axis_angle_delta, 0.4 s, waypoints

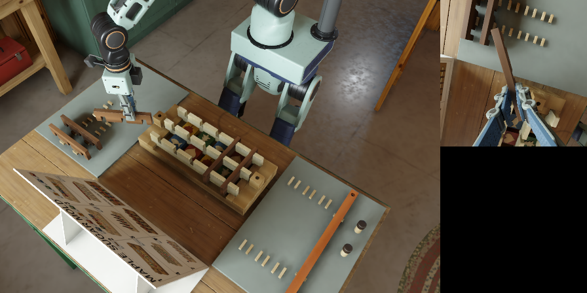R 519 -146 139, 1 0 -100, -85 -53 -1, 11. Base. Camera 935 483 999, -46 -34 -82, -61 79 1

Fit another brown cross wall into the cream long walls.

position: -4.1 8.9 1.0; rotation: 0.01 0.03 1.00 24.2; gripper: 0.6
